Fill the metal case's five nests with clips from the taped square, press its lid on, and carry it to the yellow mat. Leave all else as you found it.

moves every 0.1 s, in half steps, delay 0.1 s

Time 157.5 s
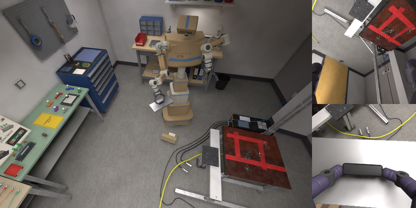C552 R498797486531586460415506447053t500462642i500532639e518763563 L615731485521582447593500537126t500575646i500426647e649662550

B503448415
B503447414
B504447414
B504447414
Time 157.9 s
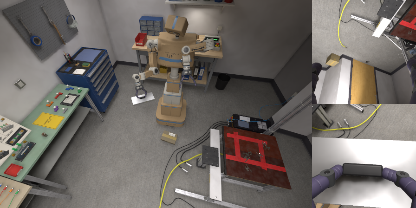C552 R446797508520586453404506471053t500462642i500532639e485763578 L559731478507582444599500512126t500575646i500426647e609662531

B503448415
B503449417
B503451419
B503451420
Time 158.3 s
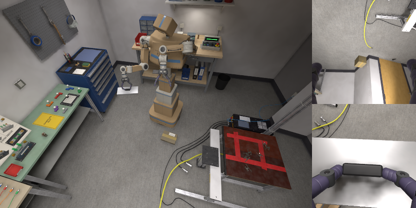C552 R396797548505586450400506500053t500462642i500532639e451763607 L495731486491582444599500483126t500575646i500426647e553662523

B504453423
B504454426
B503456429
B503459433
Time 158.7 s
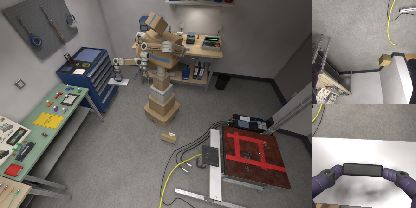C552 R368797584495586450402506520053t500462642i500532639e436763627 L453731503480582447593500464126t500575646i500426647e522662527

B503461437
B503464441
B503466443
B503469449
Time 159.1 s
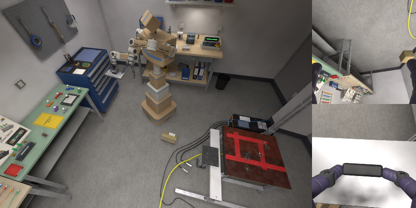C552 R351797622485586451408506538053t500462642i500532639e425763652 L419731526470582452584500446126t500575646i500426647e490662537

B503472455
B503475459
B502479466
B502481470
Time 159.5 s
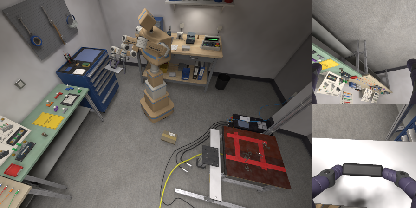C552 R342797650479586454414506550053t500462642i500532639e420763671 L396731547463582456576500435126t500575646i500426647e467662548

Ri500474490 B502486477
B501490483
B501493488
B500496494
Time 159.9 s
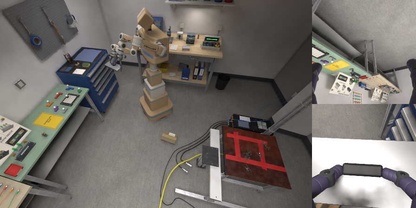C552 R339797665476586455417506556053t500462642i500532639e418763681 L387731558461582459572500431126t500575646i500426647e456662555

hold
hold
hold
hold
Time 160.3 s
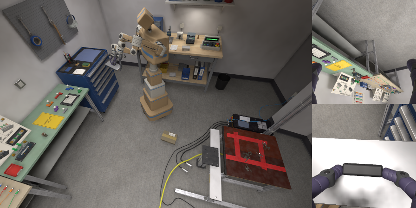C552 R339797666476586456418506556053t500462642i500532639e418763683 L386731559460582459572500430126t500575646i500426647e455662556

hold
hold
hold
hold
B504501501
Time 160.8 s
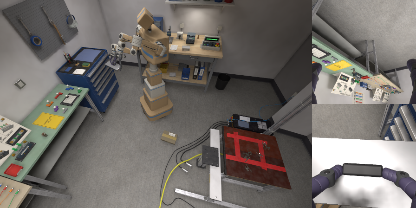C552 R339797666476586456418506556053t500462642i500532639e418763683 L386731559460582459572500430126t500575646i500426647e455662556

B509504504
B515507508
B520510511
B525513513
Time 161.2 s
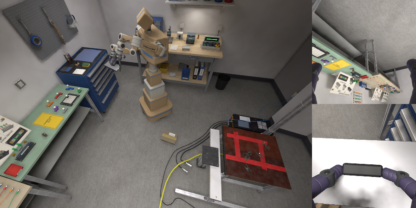C552 R337797661476586455417506555053t500462642i500532639e415763679 L385731555461582458572500431126t500575646i500426647e453662553

B530515515
B534516517
B538518519
B539519520
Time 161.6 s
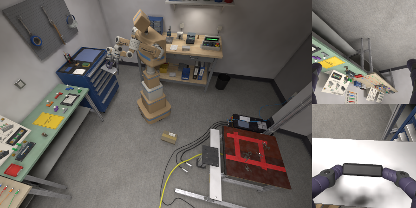C552 R327797643478586454414506551053t500462642i500532639e405763664 L381731539463582457576500434126t500575646i500426647e449662540

B540520520
B542521521
B541520521
B540519520
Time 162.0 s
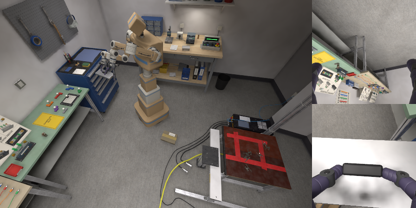C552 R316797618481586453411506546053t500462642i500532639e392763644 L376731517465582455579500439126t500575646i500426647e444662523

B537518519
B535517518
B531515516
B526513513
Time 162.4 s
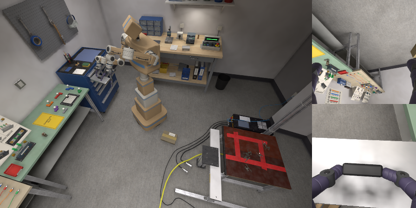C552 R307797593484586452409506541053t500462642i500532639e381763624 L372731496468582453583500444126t500575646i500426647e440662506

B522511511
B516507508
B510504505
hold
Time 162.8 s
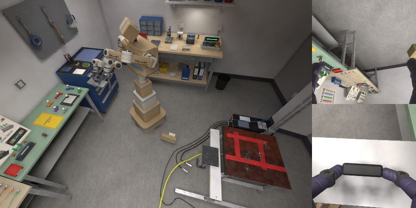C552 R302797579486586452408506538053t500462642i500532639e376763613 L371731484470582452585500447126t500575646i500426647e438662496

B502501500
B503501499
B506500499
B509500500
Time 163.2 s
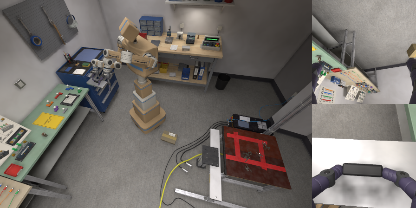C552 R302797577486586451407506537053t500462642i500532639e375763611 L371730483470582451585500447126t500575646i500426647e438662495

B512501500
B515501499
B518501499
B520501499
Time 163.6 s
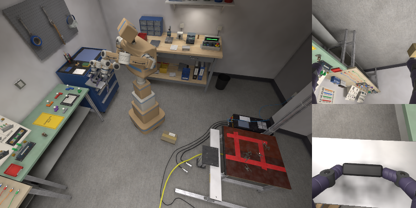C552 R297797574486586451407506538053t500462642i500532639e370763607 L366731479470582452585500447126t500575646i500426647e433662491

B522502499
B525502499
B528502499
B530502499
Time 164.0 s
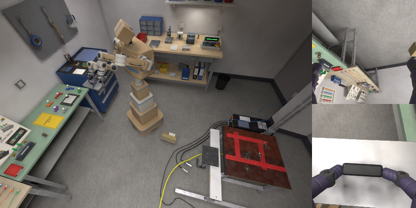C552 R290797568486586451408506538053t500462642i500532639e363763601 L359731473470582452585500447126t500575646i500426647e426662485

B532502499
B534502499
B536502499
B537502499
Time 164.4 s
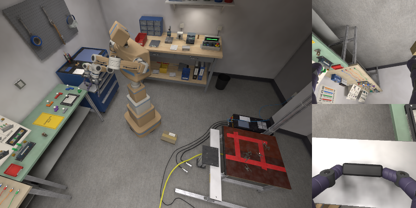C552 R280797559485586451408506538053t500462642i500532639e353763592 L348731464470582452584500446126t500575646i500426647e415662476

B538503499
B539503498
B541503498
B543503499
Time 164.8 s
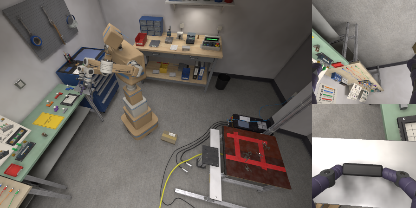C552 R265797547485586452408506539053t500462642i500532639e337763578 L333731452469582452584500446126t500575646i500426647e399662462

B545503499
B544503498
B545503498
B545503499
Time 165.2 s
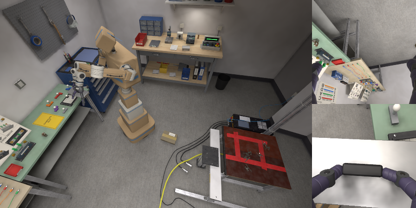C552 R252797536485586452408506539053t500462642i500532639e326763569 L320731441469582452584500446126t500575646i500426647e387662452

B547503499
B545503498
B545503498
B544503498
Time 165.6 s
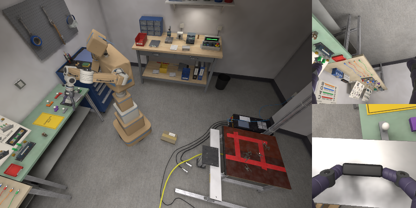C552 R237797524485586452408506539053t500462642i500532639e311763556 L304731428469582452584500445126t500575646i500426647e371662439

B544502498
B545502499
B544503499
B542503498
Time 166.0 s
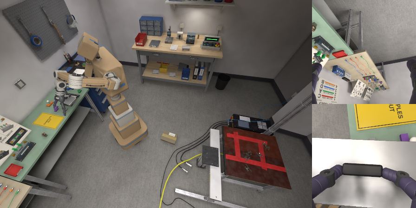C552 R222797512484586452408506540053t500462642i500532639e296763544 L289730416469582452583500445126t500575646i500426647e356662426

B541503498
B540503499
B538502499
B537502499
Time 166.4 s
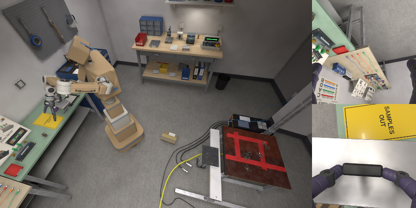C552 R207797500484586452409506540053t500462642i500532639e279763530 L273731403469582453583500445126t500575646i500426647e338662412

B535503499
B533502498
B531502498
B529502499
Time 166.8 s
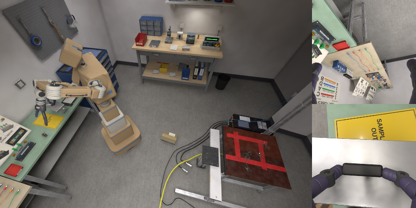C552 R196797492484586452409506541053t500462642i500532639e270763523 L262731395468582453583500444126t500575646i500426647e329662405

B527502499
B524502499
B523501500
B520501500
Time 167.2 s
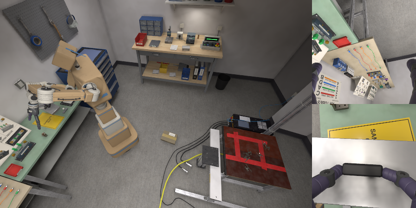C552 R186797484484586452409506541053t500462642i500532639e259763514 L251731386468582453583500444126t500575646i500426647e318662395

B517501499
B514501499
B511501500
B509501500
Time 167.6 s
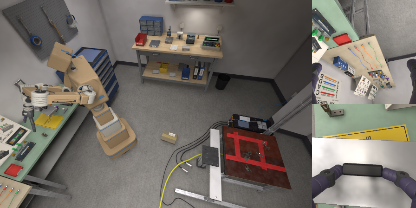C552 R181797480484586452409506541053t500462642i500532639e255763511 L246731382468582453583500444126t500575646i500426647e314662392

B507500500
hold
hold
hold
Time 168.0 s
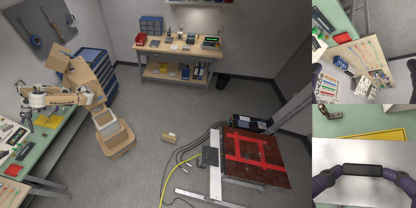C552 R178797478484586452409506541053t500462642i500532639e253763509 L244731380468582453583500444126t500575646i500426647e311662390

hold
hold
hold
R498494492500496500500
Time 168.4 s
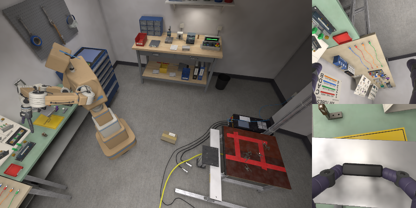C552 R179797478484586452409506541053t500462642i500532639e253763509 L244731381468582453583500444126t500575646i500426647e311662390

R494494481500490502500
R487498466500484502500
R482504455500480500500
R483518457500482500500
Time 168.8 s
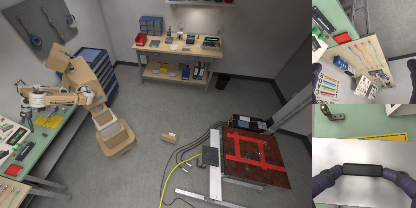C552 R177797474487586451406505534053t500462642i500532639e250760506 L244731381468582453583500444126t500575646i500426647e311662390

R484534463500484502500
R491554477500488502500
R498570490
R504574499
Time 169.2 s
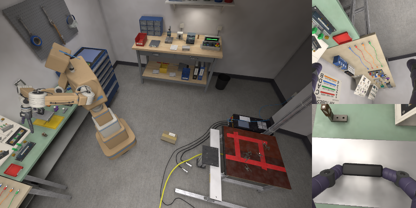C552 R173806465493587450403506523053t500462642i500532639e244755503 L244731380468582453583500444126t500575646i500426647e311662390

R504570501
R505554503
R505540503
R503526503
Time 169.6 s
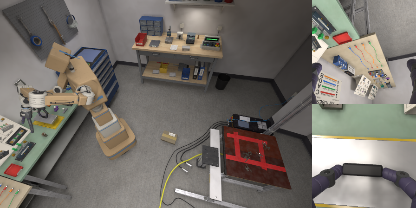C552 R173822465494586450403506522053t500462642i500532639e242754504 L244731381468582453583500444126t500575646i500426647e311662390

R503516503
R502512502
R504510501
hold
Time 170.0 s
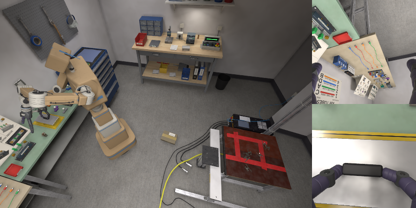C552 R173828465493586450403505522053t500462642i500532639e240754506 L244731381468582453583500444126t500575646i500426647e311662390

hold
hold
hold
R504494501
R502498502
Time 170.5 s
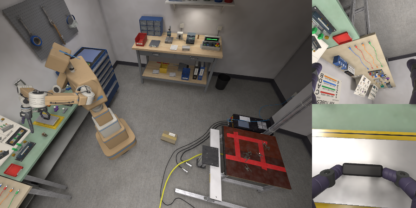C552 R173829465493586450403505523053t500462642i500532639e240754506 L244731381468582453583500444126t500575646i500426647e311662390

R502502502
R504492501
hold
hold
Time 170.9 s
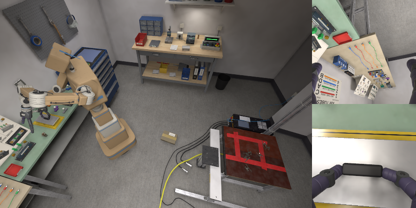C552 R173829465493586450403505523053t500462642i500532639e240754506 L244731381468582453583500444126t500575646i500426647e311662390

hold
hold
hold
R502494502
Re485486495
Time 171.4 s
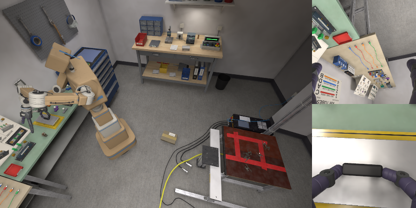C552 R173829465493586450403505523053t500462642i500532639e240754506 L244731381468582453583500444126t500575646i500426647e311662390

Re479478490
Re477474488
R502496502t500519495i500477492e473468487
R504494499501498504500t500509498i500489497e489482488
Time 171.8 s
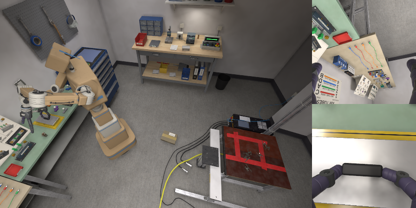C552 R173830465493586450403505523053t500462642i500532639e237749503 L244731381468582453583500444126t500575646i500426647e311662390

R506492499502500510500t500500501i500500501e511498483
R506492499502500510500t500498504i500502504e516502488
Rt500496504i500503507e505500497
R504486501t500491503i500510507
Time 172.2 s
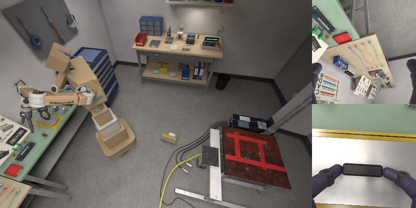C552 R173829465489586450403500522059t500460645i500535642e239750501 L244731381468582453583500444126t500575646i500426647e311662390

R502470502t500493501i500512505
R505448503502500500500i500509501
R509428506
R522416518
